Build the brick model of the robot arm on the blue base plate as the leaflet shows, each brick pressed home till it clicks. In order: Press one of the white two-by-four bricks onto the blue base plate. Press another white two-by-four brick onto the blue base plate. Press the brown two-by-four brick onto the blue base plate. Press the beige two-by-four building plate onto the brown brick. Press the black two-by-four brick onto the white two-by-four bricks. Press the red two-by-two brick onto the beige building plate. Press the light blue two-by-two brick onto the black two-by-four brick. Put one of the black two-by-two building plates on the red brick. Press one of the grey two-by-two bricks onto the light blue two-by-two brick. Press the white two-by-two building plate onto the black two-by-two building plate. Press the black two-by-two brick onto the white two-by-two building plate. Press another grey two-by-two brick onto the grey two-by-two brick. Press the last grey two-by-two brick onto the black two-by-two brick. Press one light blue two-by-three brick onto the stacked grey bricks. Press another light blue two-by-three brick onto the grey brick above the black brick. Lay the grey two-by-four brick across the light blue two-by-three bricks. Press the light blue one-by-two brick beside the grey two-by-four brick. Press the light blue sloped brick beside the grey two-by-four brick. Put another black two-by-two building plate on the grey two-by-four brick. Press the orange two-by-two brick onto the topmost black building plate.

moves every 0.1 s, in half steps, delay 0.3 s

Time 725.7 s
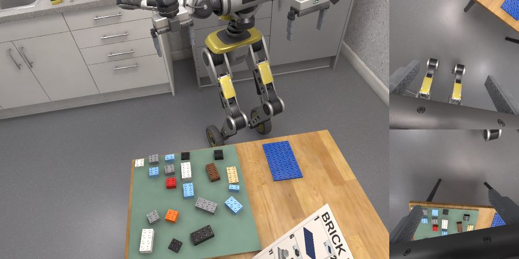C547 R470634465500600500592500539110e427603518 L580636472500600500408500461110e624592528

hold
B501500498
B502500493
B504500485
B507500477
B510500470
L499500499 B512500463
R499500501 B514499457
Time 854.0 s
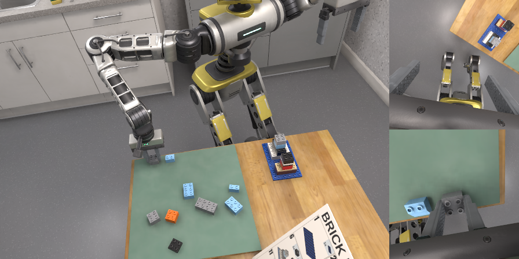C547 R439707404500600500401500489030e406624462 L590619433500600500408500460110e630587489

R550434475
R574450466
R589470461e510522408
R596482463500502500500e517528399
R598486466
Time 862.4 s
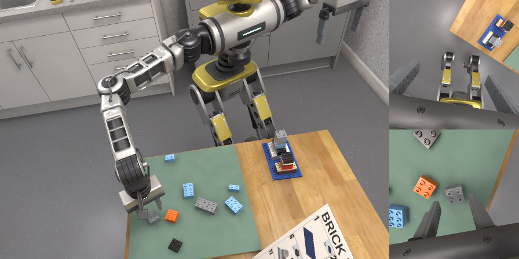C547 R444698347500600500412500452046e423634416 L590619433500600500408500460110e631587489

R500502500
R501512501
R500524503
R499532501
R500534500500498500500
R501528499
R501518499
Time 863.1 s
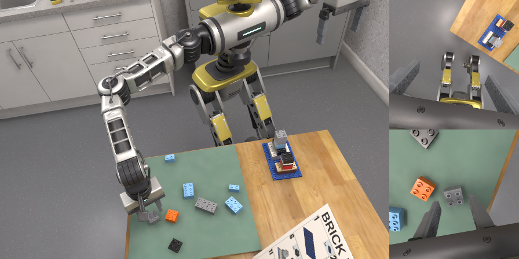C547 R444702347500600500412500452046e423635416 L590619433500600500408500460110e631587489

R500508500
hold
hold
R500500500500500500460
R500502500500500500460
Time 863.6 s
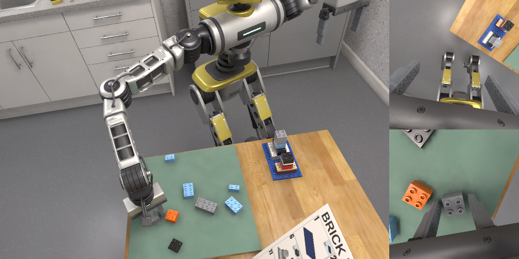C547 R444707347500600500413500451046e424636415 L590619433500600500408500460110e631587489

R500502500500500500469
hold
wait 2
R500478500
R504452502
R524434508500504500500
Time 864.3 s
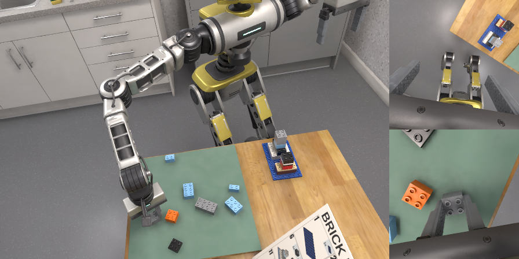C547 R444707347500600500413500451030e424636415 L590619433500600500408500460110e631587489

R550432517500506500500
R572448524500508500500
R588466529503508500500e506492489
R594478531501510499500e514496482
R597482531500510500500e517498480
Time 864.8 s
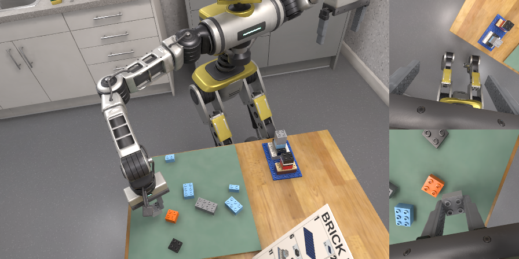C547 R454692351500600499411499455030e423634416 L590619433500600500408500460110e631587488

R599486533500510500500
R597486534501512499500
R597486534501514499500
R597486534500514500500
R597486534500512500500
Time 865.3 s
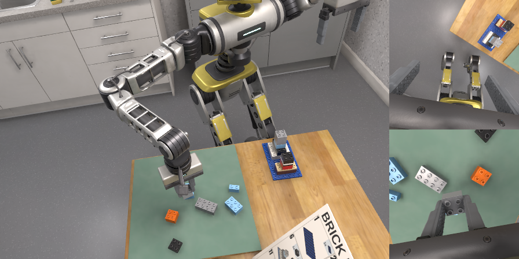C547 R480687360500600500407500464030e428633410 L590619433500600500408500460110e630587488

R597486531501512499500
R597486531501514499500e555496462
R597486534500514500500
R597484534500512500500
R596486533499512499500
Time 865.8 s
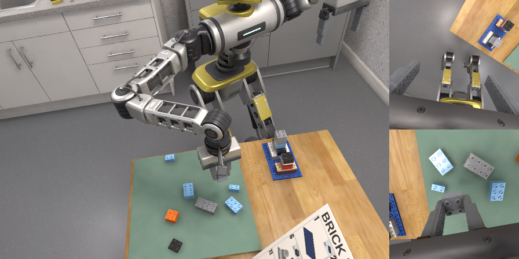C547 R507683369500600500403500476030e442634400 L590619433500600500408500460110e630587488

R596486533499512499500
R596486533501510499500
R593488532501508499500
R588492529500508500500
R572498524499506499500
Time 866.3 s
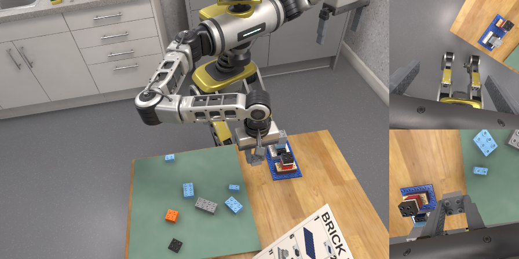C547 R531680378500600500401500486030e463633391 L590619433500600500408500460110e630587488

R558504520499504499500
R539512514
R522518507500502500500
R510516502
R503512500
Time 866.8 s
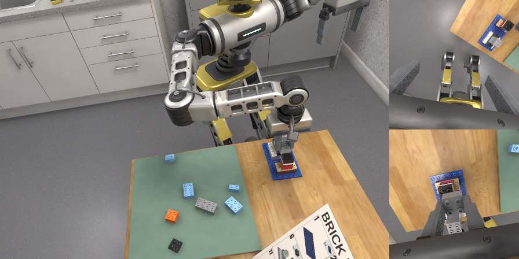C547 R551679385500600500400500492030e480633390 L590619433500600500408500460110e630587488

R500508500
R499506501
hold
hold
hold
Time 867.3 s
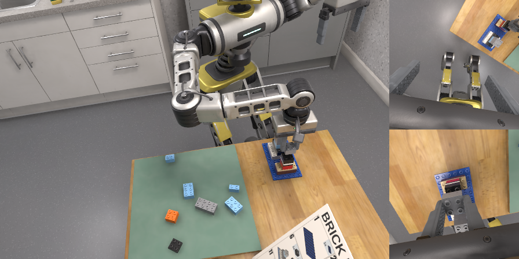C547 R553682386500600500400500493030e481635390 L590619433500600500408500460110e630587488

R500512497
R500524497
R500522500
R500514500
R500512500
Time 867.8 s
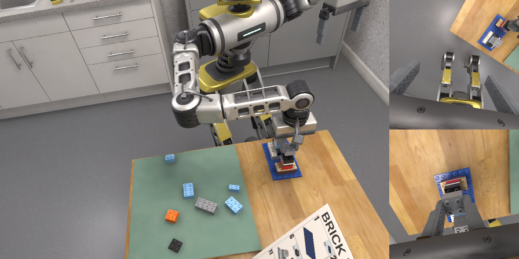C547 R553686385500600500400500493030e481636390 L590619433500600500408500460110e630587488

R500510500
R500508500
R500508500
R500510500
R500516500
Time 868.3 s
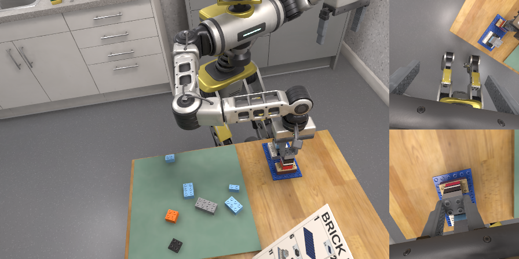C547 R553688386500600500400500493030e481637390 L590619433500600500408500460110e630587488

R500520500
R500518500
hold
hold
R500510500
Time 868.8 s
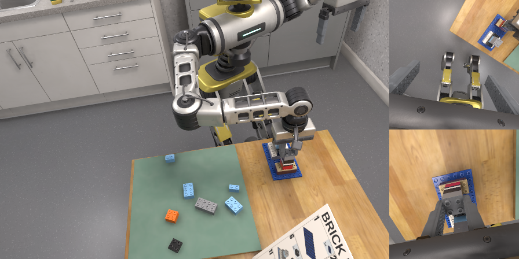C547 R553689386500600500400500492030e481638390 L590619434500600500408500460110e630587488

R499504501
R500500500
R500496500
hold
hold
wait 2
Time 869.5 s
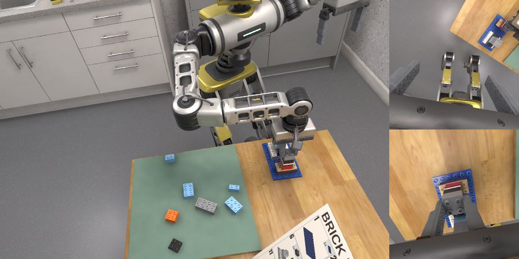C547 R553689386500600500400500493030e481638390 L590619433500600500408500460110e630588488

R500502500
R500504500500500500510
R499504501500500500509
hold
hold
R500496500
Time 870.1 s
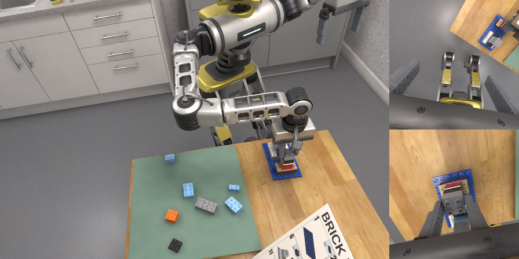C547 R553689386500600500400500493039e481638390 L590619433500600500408500460110e630587488

R500474500500498500500
R493452495500496500500
R465458475500488500500
R432478453501478501507
R417502443501472501500
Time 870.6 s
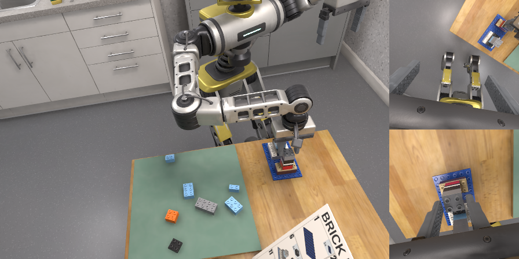C547 R552684385500600499400500491039e480636390 L590619433500600500408500460110e630587488

R413520441500468500500e427502511
R414530443500464500500e430500514
R416532441500462500500e435508517
R416534441500464500500e444512518
R415534444500466500500e449506518
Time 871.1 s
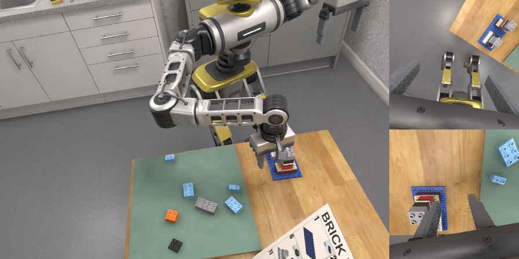C547 R531685371500600500406500465046e462634392 L590619433500600500408500460110e631587489

R424534450500470500500
R436536455500476500500
R456534469499484501500
R474528483499492501500
R489516494
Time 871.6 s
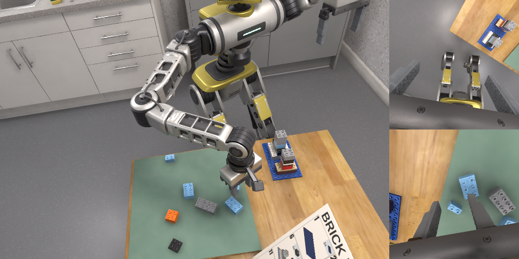C547 R510695356500600501421501439046e450637396 L590619433500600500408500460110e630587489

R497504497
R500500500500500500500
hold
R501502501
R501512501
R500524500
R500532500
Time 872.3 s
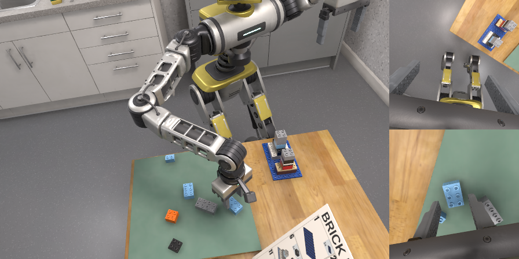C547 R507698354500600500423500436046e449638397 L590619433500600500408500460110e630587489

R501532499
R501526499
R500520500
R500510500
hold
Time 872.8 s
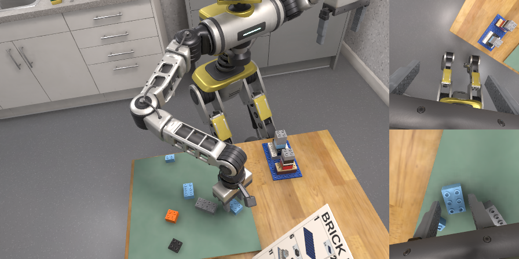C547 R507705354500600500423500436046e450641397 L590619433500600500408500460110e630587489

hold
R500500500500500500460
R500500500500500500460
R500500500500500500462
hold
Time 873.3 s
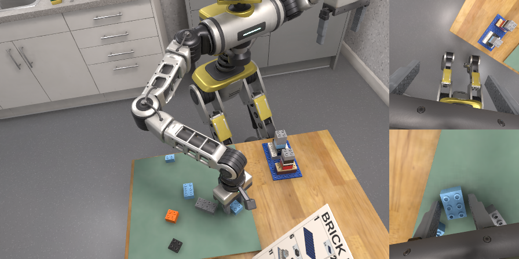C547 R507707353500600500423500436038e450642397 L590619433500600500408500460110e630587489

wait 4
R500476500
R503452503500502500500
R516434518500508500500
R531428534500512500500
R548438551500518500500
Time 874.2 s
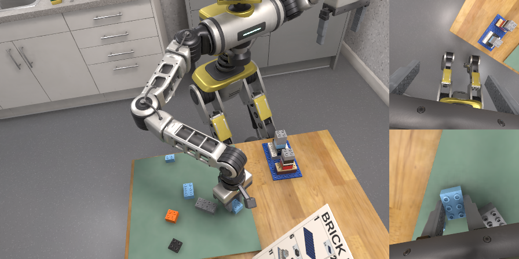C547 R507702354500600500423500437030e449640397 L590619433500600500408500460110e630587488

R560454564500524500500
R565466570501526501500
R567470572503528500500
R566474575501530499500e541490485
R566474575500530500500e548486484
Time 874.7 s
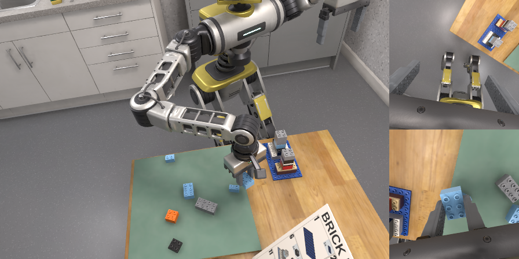C547 R520687368500600499412500452030e453636395 L590619433500600500408500460110e630587488

R567474572500530500500e553490485
R567474572501528499500e557492486
R564476569501524499500e564488488
R560480564500522500500
R550488557500518500500
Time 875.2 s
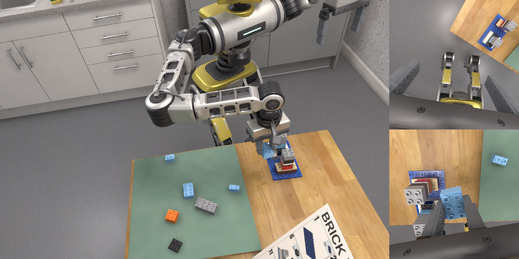C547 R540679391500600500402500480030e466633391 L590619433500600500408500460110e631587488

R541496546500512500500
R528508531501508499500
R517514517
R507516507
R501512501
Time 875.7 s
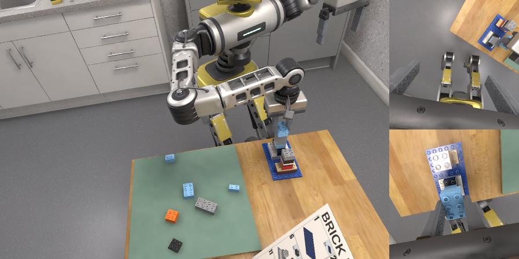C547 R551678403500600500400500492030e480632390 L590619433500600500408500460110e630587488

R499508499
R499506499
hold
hold
hold
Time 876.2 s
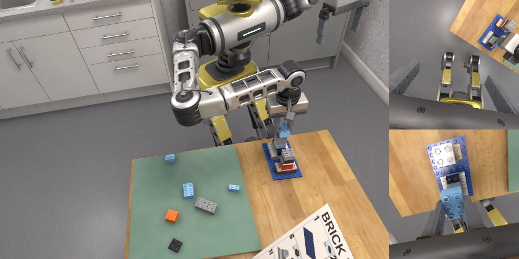C547 R551681404500600500400500492030e481634390 L590619433500600500408500460110e630587489

R500506500
R500512500
R500514500
R500512500
R500508500
R500508500
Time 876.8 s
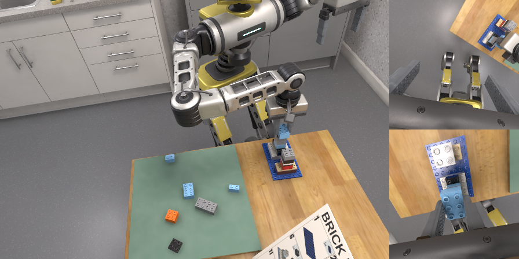C547 R552683404500600500400500492030e481635390 L590619433500600500408500460110e630587489

R500510500
R500514500
R500518500
R500516500
R500516500
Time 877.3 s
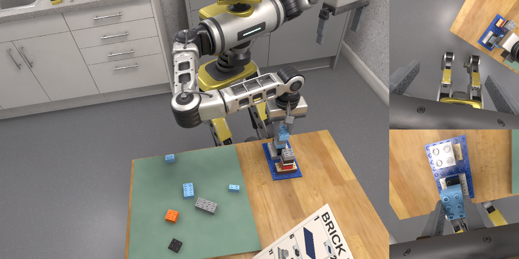C547 R552685404500600500400500492030e481636390 L590619433500600500408500460110e630587489

hold
R500510500
R500504500
R500500500
R500496500
R500494500
hold
R500498500
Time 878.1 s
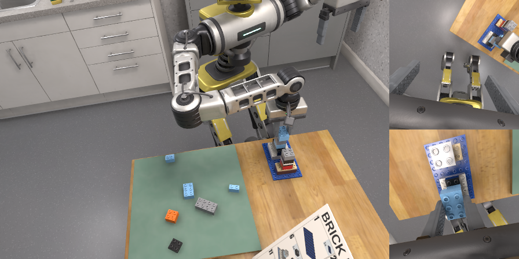C547 R552685404500600500400500492030e481636390 L590619433500600500408500460110e630587489

hold
hold
R500502500
R500504500500500500510
R500504500500500500509
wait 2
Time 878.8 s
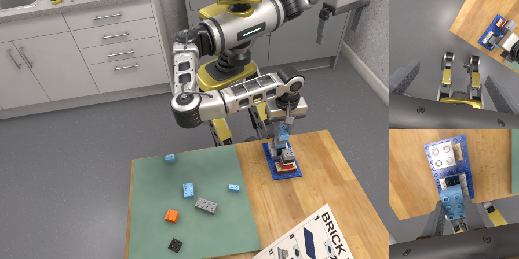C547 R552685404500600500400500492030e481636390 L590619433500600500408500460110e630587489

R500496500
R500476500
R493454498
R463454485
R431468470500500500507
R413492462
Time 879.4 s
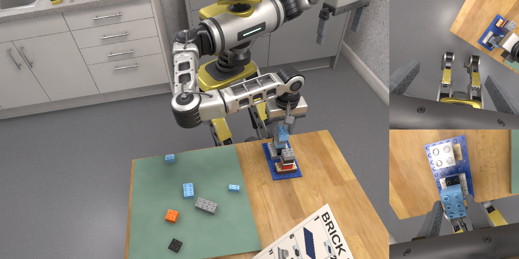C547 R551681403500600500400500492039e480633390 L590619433500600500408500460110e630587489

R409512461
R407522462
R406526460
R406528460500498503500
R406526460
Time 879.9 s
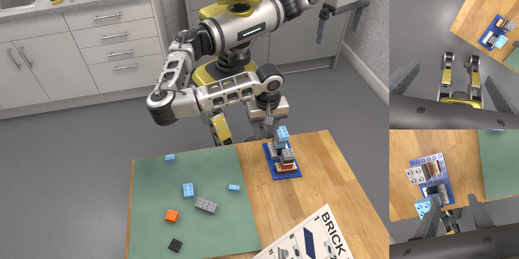C547 R529678394501600500400501492046e457633393 L590619433500600500408500460110e630587489

R407526462
R407526462
R406526460
R406526460500498500500
R409526461
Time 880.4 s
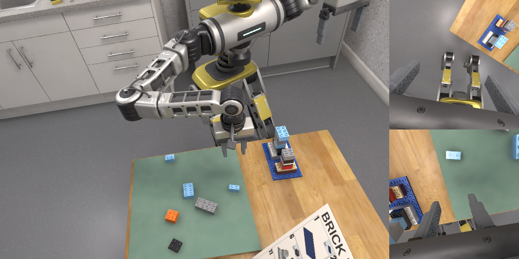C547 R506685384500600500400500491046e435635405 L590619433500600500408500460110e630587489

R410528462
R418528465
R431528470
R453528480
R474526489
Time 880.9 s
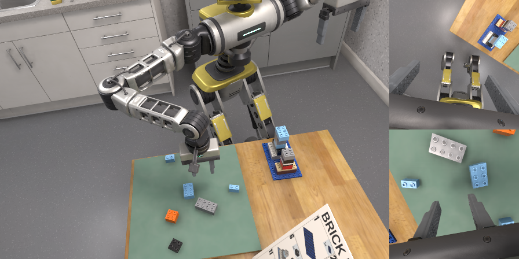C547 R479693372500600500400500491046e422634417 L590619433500600500408500460110e630587489

R489516497
hold
hold
hold
R500512500
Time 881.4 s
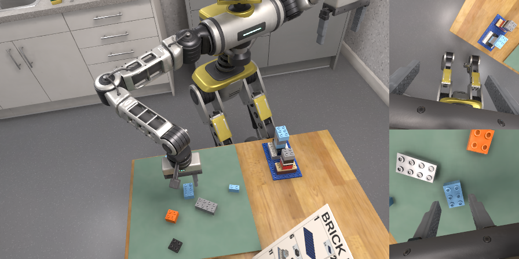C547 R471698369500600500400500491046e420633419 L590619433500600500408500460110e630587489

R500524500
R500532500
R501534499
R503528500
R501518501
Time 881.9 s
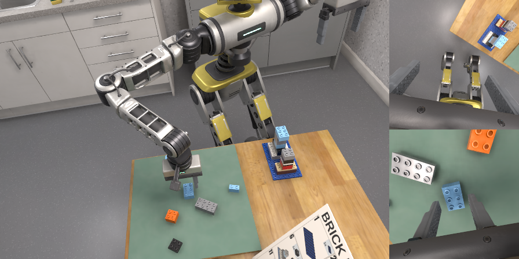C547 R471703369500600500400500491046e421634419 L590619433500600500408500460110e630587489

R500508500
hold
hold
R499500501500500500460
R499502501500500500460
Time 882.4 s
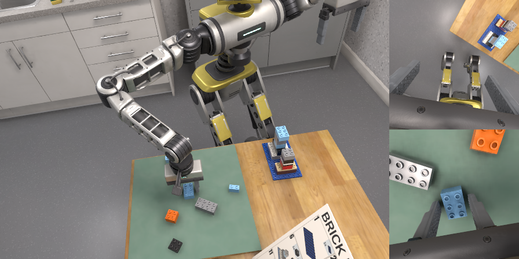C547 R472707369500600500400500491046e421635418 L590619433500600500408500460110e630587489

R500502500500500500460
R500502500500500500490
R500502500500500500490
R500502500500500500490
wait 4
R500476500
R506448500
R527430506
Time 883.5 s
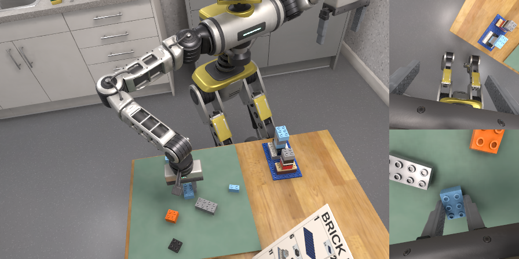C547 R471707369500600500400500491030e421635418 L590619433500600500408500460110e630587489

R552428510
R577440514e531496462
R592456520e543498452
R599468521e550500448
R601472523500502500500
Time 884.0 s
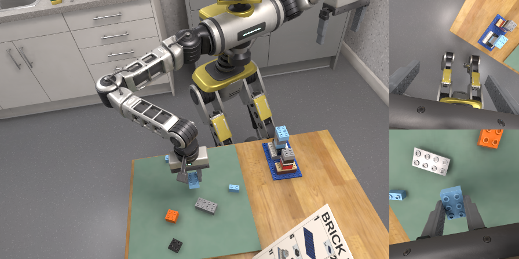C547 R482691371500600500400500491030e424634415 L590619433500600500408500460110e631587488

R603472523
R603474523
R602476522
R601476523
R602474522
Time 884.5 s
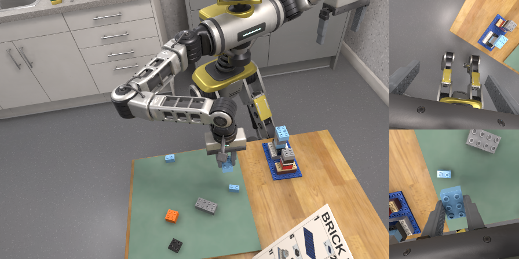C547 R510683378500600500400500491030e441634400 L590619433500600500408500460110e630587488

R601474520
R598476523501502499500
R591478521
R580486517499500499500
R564498515
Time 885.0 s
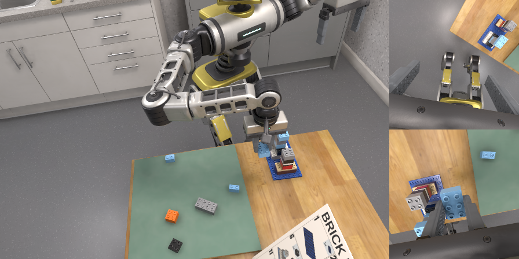C547 R537676384499600501400499492030e466632391 L590619433500600500408500460110e630587488

R543508510e538494498
R525514504
R511514501
R501514501
R500510500
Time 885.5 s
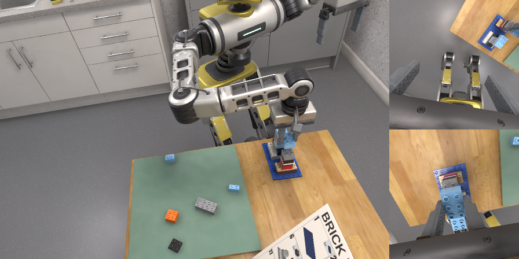C547 R552675388500600500400500492030e481631390 L590619433500600500408500460110e630587488

hold
R500502500
R500502500
hold
hold
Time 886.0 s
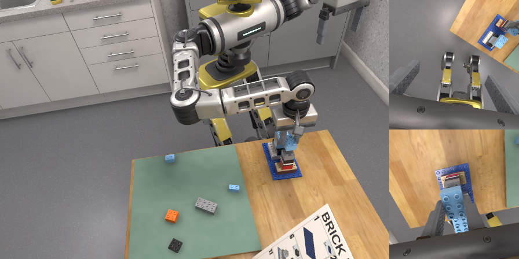C547 R553678388500600500400500492030e481632390 L590619433500600500408500460110e631587489

hold
R500512500
R499522501500502500500
R497522500
R500514500
R500512500
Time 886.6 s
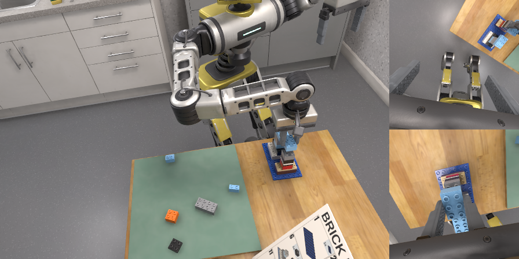C547 R553680388500600500400500492030e481633390 L590619433500600500408500460110e631587489

R500510500
R500508500
R500508500
R500510500
R500516500
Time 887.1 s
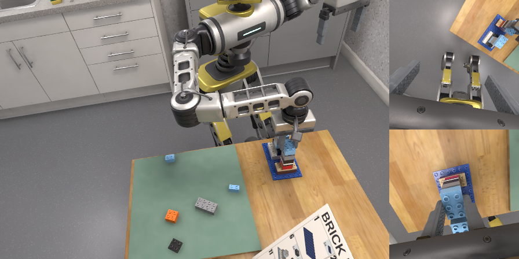C547 R553684388500600500400500493030e481635390 L590619433500600500408500460110e631587489

R500518500
R500518500
hold
hold
R500510500
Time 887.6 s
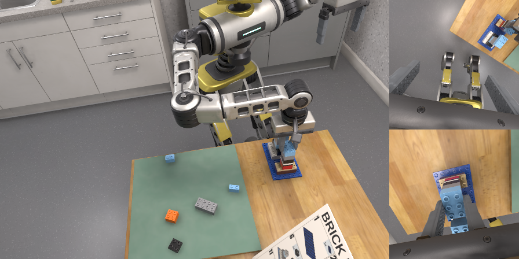C547 R553685388500600500400500493030e481635390 L590619433500600500408500460110e631587488

R500504500
R500500500
R500496500
hold
R500496500
hold
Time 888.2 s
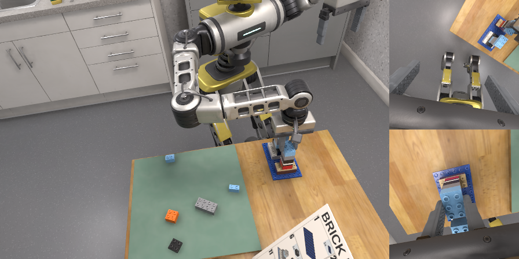C547 R553685388500600500400500493030e481635390 L590619433500600500408500460110e631587489

hold
R500502500
R500504500500500500510
R500504500500500500509
R500498500
R500476500500498500500
